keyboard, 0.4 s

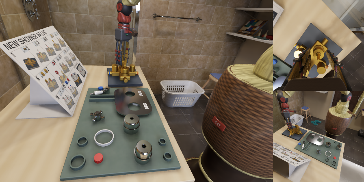R -62 273 820, 0 100 0, 61 0 79, 55. Camera 372, 4 51 86, 100 -8 0

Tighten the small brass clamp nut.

> q26
